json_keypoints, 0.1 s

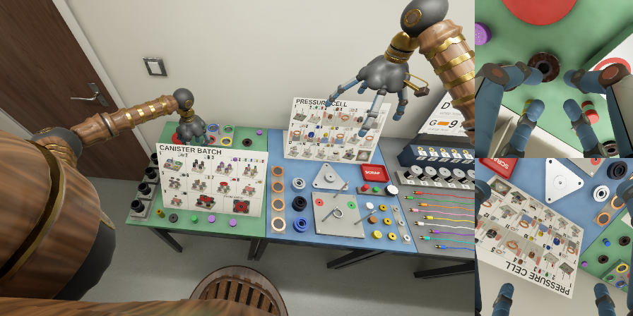R 750 -213 1236, 0 0 -100, 0 100 0, 195, tips 0 -110 179, 109 0 179, 0 109 179, -109 0 179. L 653 419 913, 0 0 -100, 99 17 0, 45, tips 0 31 179, 34 0 179, 0 -33 179, -33 0 179. Base. Camera 106 25 1720, 54 18 -82, 31 -95 0
{"right": {"points": [750.3, -213.0, 1356.2, 750.1, -320.9, 1236.5, 750.0, -105.5, 1236.0], "thumb": [0.0, -109.6, 178.9], "index": [109.4, -0.1, 179.0], "middle": [0.0, 109.4, 179.0], "ring": [-109.4, 0.0, 179.0]}, "left": {"points": [652.6, 419.3, 1033.5, 684.9, 424.6, 913.6, 621.2, 413.7, 913.4], "thumb": [0.0, 31.4, 179.1], "index": [33.9, 0.1, 178.8], "middle": [-0.1, -32.8, 179.0], "ring": [-32.7, 0.4, 179.3]}, "base": [0.0, 0.0, 0.000]}

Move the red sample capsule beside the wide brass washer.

{"right": {"points": [750.7, -213.6, 1355.9, 750.4, -321.5, 1236.1, 750.4, -106.1, 1235.8], "index": [109.3, -0.1, 179.0], "middle": [0.0, 109.3, 179.0], "ring": [-109.3, -0.1, 179.0]}, "left": {"points": [658.9, 380.4, 1047.7, 688.4, 378.3, 927.7, 629.7, 383.0, 927.6], "thumb": [0.0, 29.1, 178.5], "index": [31.2, 0.1, 178.8], "middle": [-0.1, -29.6, 178.3], "ring": [-29.5, 0.4, 178.6]}, "base": [-0.1, 0.1, 0.000]}
